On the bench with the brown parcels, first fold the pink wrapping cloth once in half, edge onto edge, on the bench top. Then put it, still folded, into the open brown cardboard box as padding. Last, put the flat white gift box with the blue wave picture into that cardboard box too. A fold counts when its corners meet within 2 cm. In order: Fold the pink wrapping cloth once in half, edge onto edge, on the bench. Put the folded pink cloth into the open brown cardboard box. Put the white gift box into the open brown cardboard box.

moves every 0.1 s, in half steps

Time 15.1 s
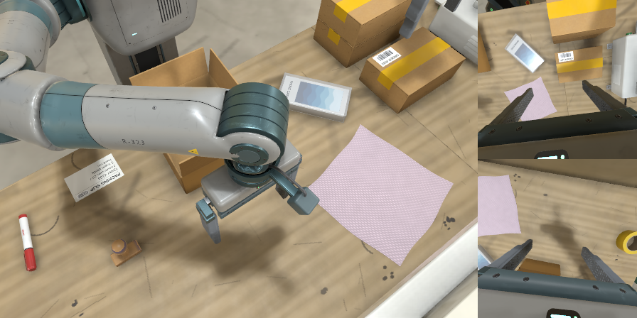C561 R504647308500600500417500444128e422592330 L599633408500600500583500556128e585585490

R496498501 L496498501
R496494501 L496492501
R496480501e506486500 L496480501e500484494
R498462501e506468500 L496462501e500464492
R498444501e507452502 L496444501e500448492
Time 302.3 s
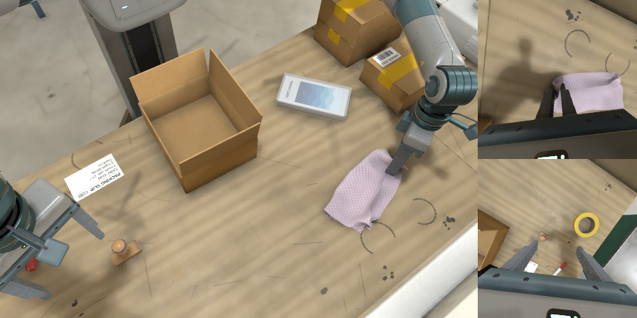C561 R434644287501600500442501419101e358579327 L593701355491598485448482416015e585632450

L496504499493500504500
L495504497493500504497
L495504497493500504500
L495504497495500504500
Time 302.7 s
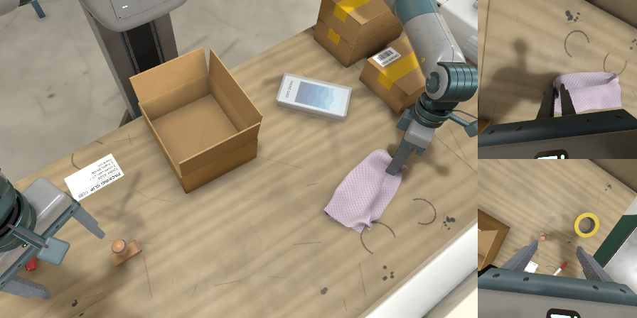C561 R434644288501600500442501419101e358579327 L593701355489598482449479417013e586633452

L495504497497500503497
hold
hold
hold
L496504499498500501497
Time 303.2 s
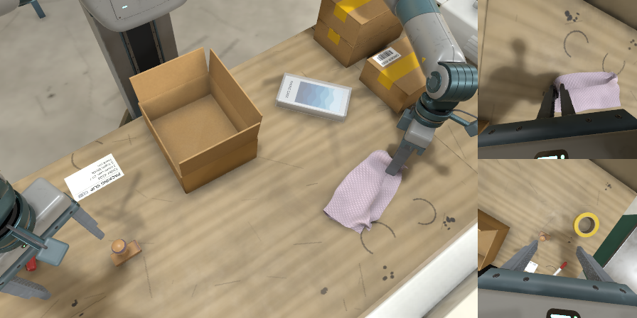C561 R434644287501600500442501419101e358579327 L593701355488597481449477417012e586633452

L496502499
L498502501500500500497
L498500501
L499500502500500500497
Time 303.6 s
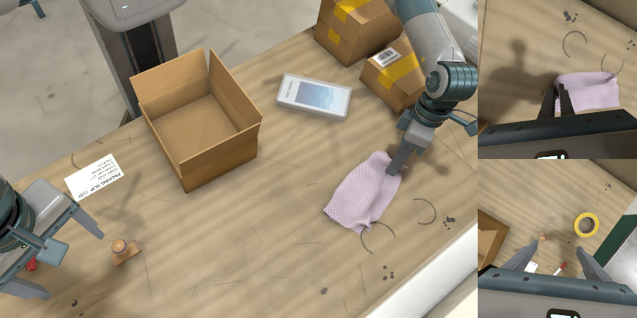C561 R434644287501600500442501419101e358579327 L593700355488597480449477417011e586633452

hold
hold
hold
L501500502502500499500
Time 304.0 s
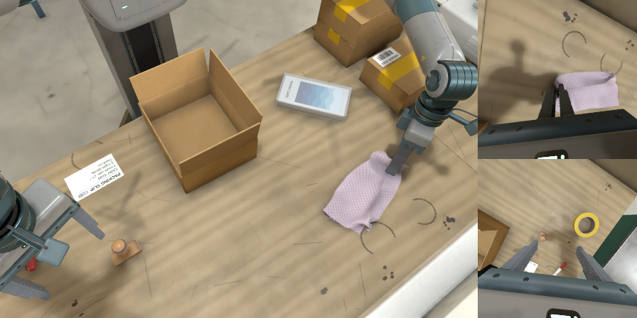C561 R434644287501600500442501419101e358579327 L593700355488597479449476417009e587633453

L501498502
L499492502504500499500
L499488502504500499500
L499480502506500498497
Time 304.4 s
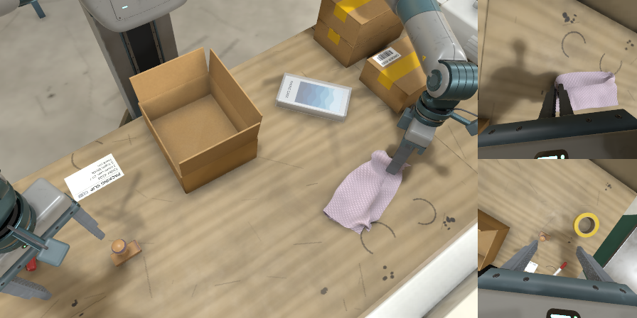C561 R434644287501600500442501419101e358579327 L593699355489598481449478417008e586632452

L499474502507500496500
L498468501507500496500
L497466497507500496500
L496464495505500496500
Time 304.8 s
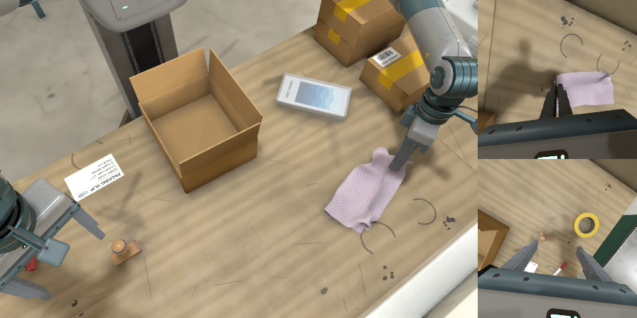C561 R434644287501600500442501419101e358579327 L593694354491598485448482416005e586629449

L494470493
L495478497
L498488501502500499500
hold
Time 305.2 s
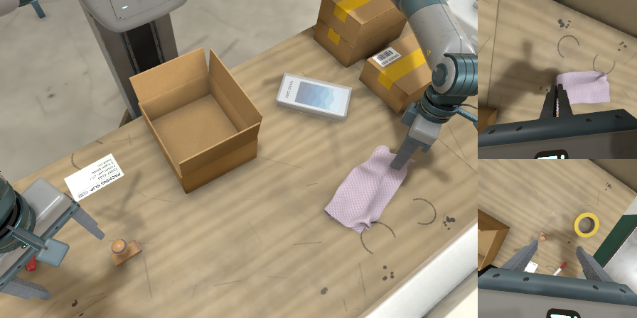C561 R434644287501600500442501419101e358579327 L592690353492599487448484416005e585626447

hold
hold
L494478495501502498500
L490458486503504497500
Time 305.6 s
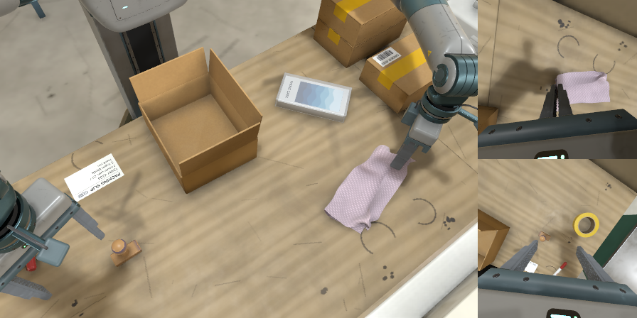C561 R434644287501600500442501419101e357579327 L592689353492599487448485416005e585626447

L485438477507506494500
L482432474507506494500
L480428475508506493500
L479424473508506493500
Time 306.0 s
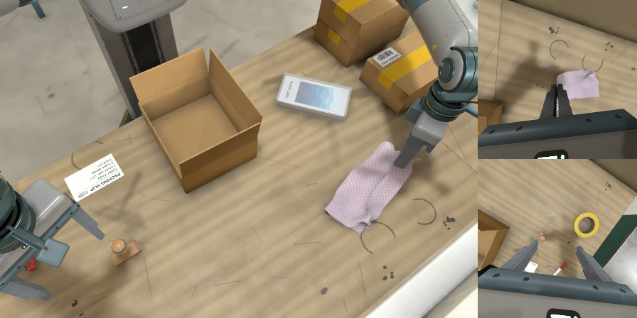C561 R434644287501600500442501419101e358579327 L589677348495600492444490417005e582619440

L478420469509506495500
L475416466508508493500
L475414466508508493500
L476412468508510493500
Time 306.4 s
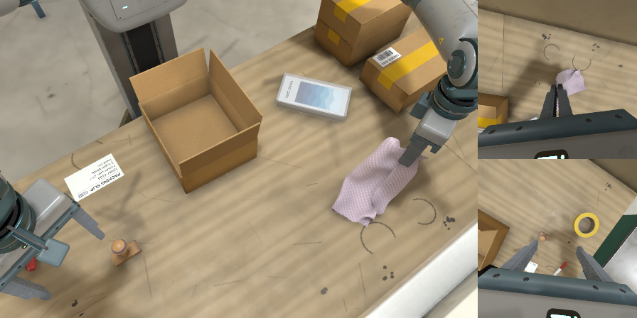C561 R434644287501600500442501419101e358579327 L585663342498600497441497420005e576610429

L478408469504512493500
L479402471498514492500
L479396477491518490500
L477392486489520491500
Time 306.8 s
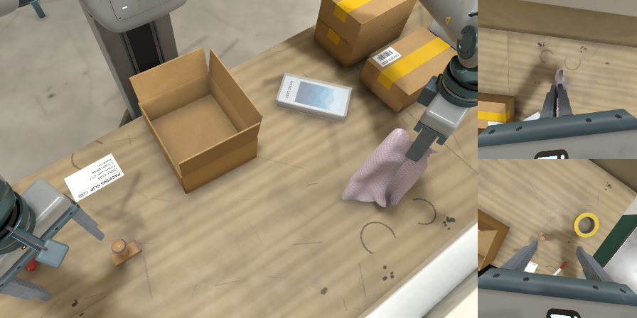C561 R434644287501600500442501419101e357579327 L581647336503600496434499425005e570600422

L471396494489526493500
L466404504494530495500
L456414513499538498500
L450420521504544501500e484444501
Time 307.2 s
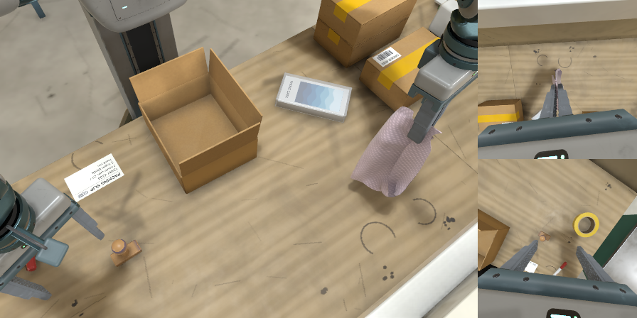C561 R434644287501600500442501419101e357579327 L575630337505600492421499439005e569591423

L443422527507546502500e481430508
L441420532507546502500e478416511
L437418533507546502500e475418514
L435420534507548502500e470420513
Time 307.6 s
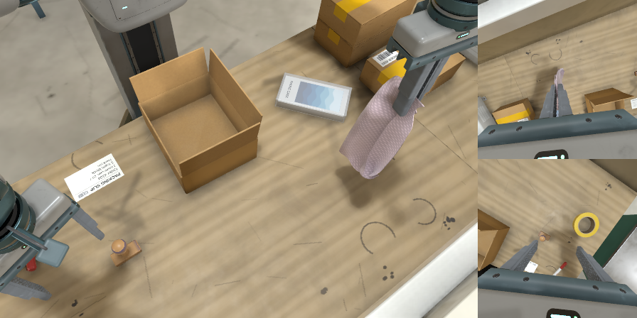C561 R434644287501600500442501419101e357579327 L564617341502600495407500464005e566577426

L435422534507548502500e467422510
L435426534507548502500e463424509
L431432533507546502500e462432507
L426440530507546502500e460438506
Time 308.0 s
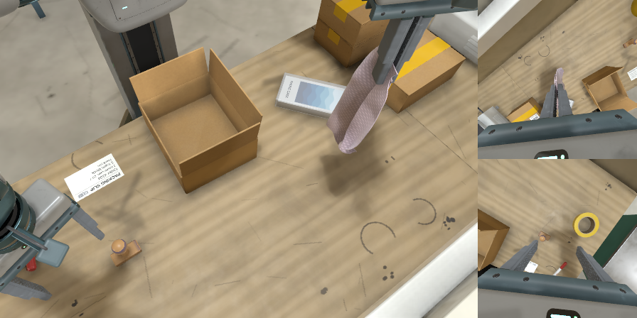C561 R434644287501600500442501419101e358579327 L553605346501600498400501492005e561564429

L415450530504544501500e466446504
L404460527502544501500e470458503
L395472525501542502500
L390482524501540502500
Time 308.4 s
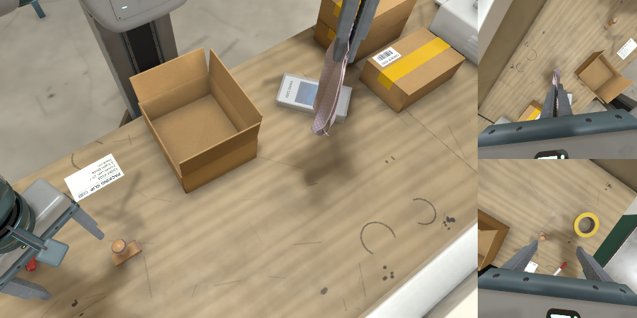C561 R434644287501600500442501419101e358579327 L536598350501600500402501518005e556555430

L390490522501538502500
L390492522501538502500
L389492520501538502500
L387492521500538500500
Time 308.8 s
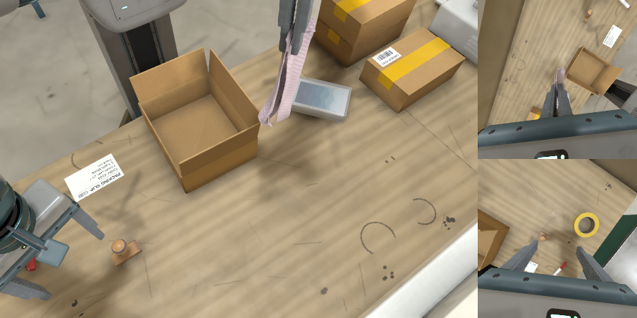C561 R434644287501600500442501419101e358579327 L517597353500600500408500540005e552552429

L387492521500538500500
L388492523500538500500
L390492524501540502500
L392494530501540502500
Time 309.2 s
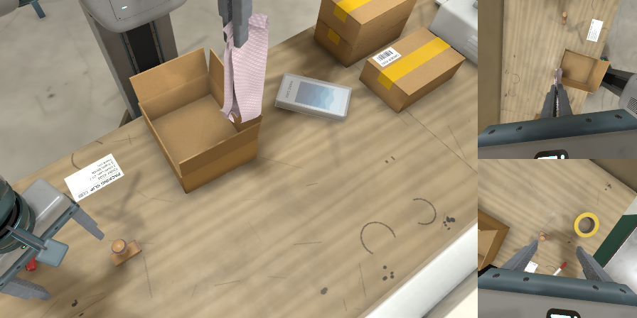C561 R434644287501600500442501419101e358579327 L497596357501600500420501560005e546550424

L400496536501538502500e465490481
L409498544501534502500e471488488
L421500551501528502500
L430504558501524502500
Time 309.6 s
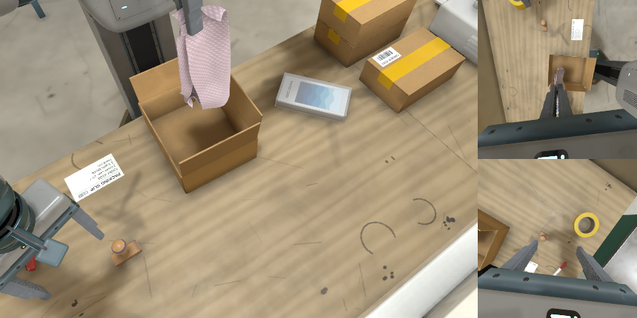C561 R434644287501600500442501419101e358579327 L481596364500600500433501574005e540547422

L441506561500522500500
L447508566500520500500
L448508570501520502500
L450508569501520502500
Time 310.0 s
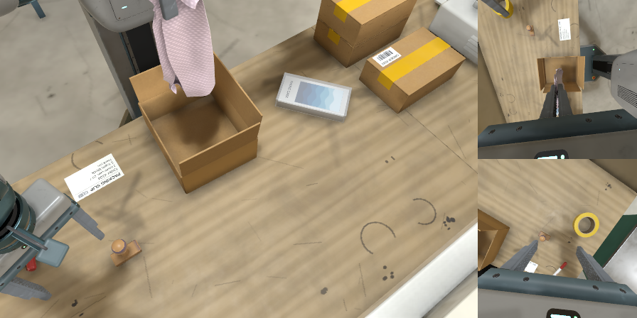C561 R434644287501600500442501419101e358579327 L471597374500600499443501582005e539546423

L454506564501518502500
L464506555502514499500
L477504536502510499500
hold
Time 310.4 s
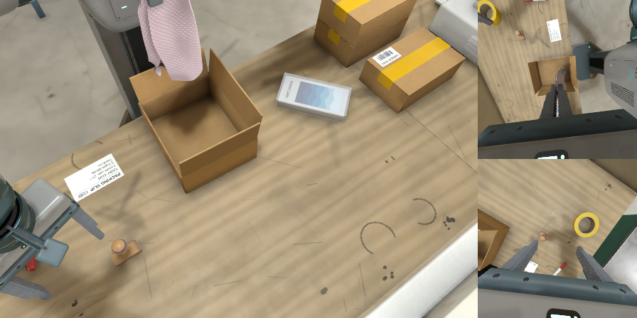C561 R434644287501600500442501419101e358579327 L466599382501600500450501586005e538545424

hold
L501498504501500502500
hold
hold
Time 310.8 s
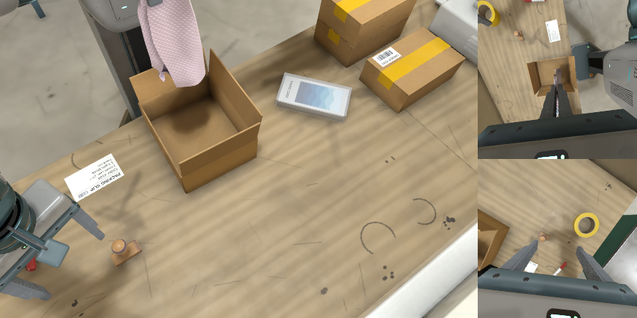C561 R434644287501600500442501419101e358579327 L465599383500600500450500587005e539545424

L499498504
hold
hold
hold
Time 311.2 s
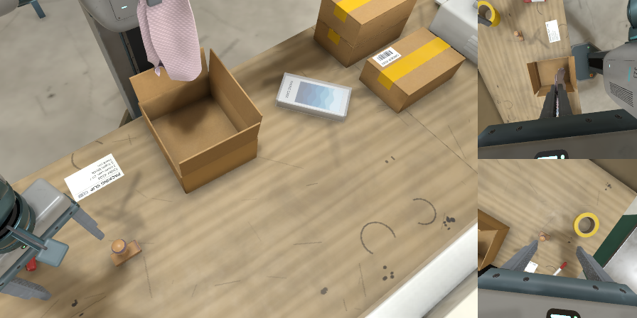C561 R434644287501600500442501419101e358579327 L465599383500600500450500587005e538545424

hold
hold
hold
hold
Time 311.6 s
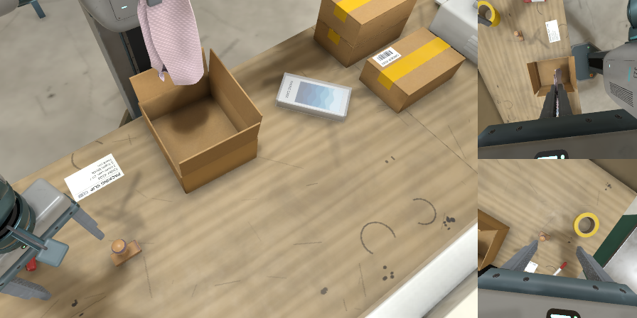C561 R434644287501600500442501419101e358579327 L465599383500600500450500587005e538545424

hold
hold
hold
hold
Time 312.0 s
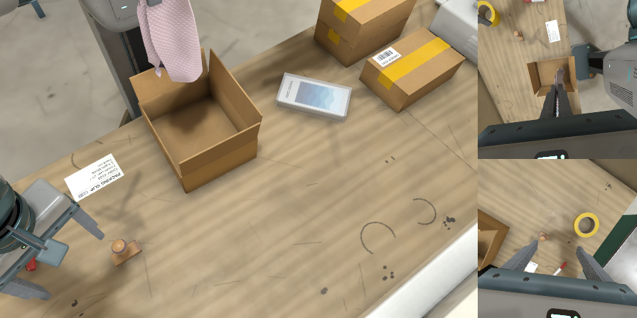C561 R434644287501600500442501419101e358579327 L465599383500600500450500587005e538545424

L488516510
L474536516e491504490
L461558522
L455566526
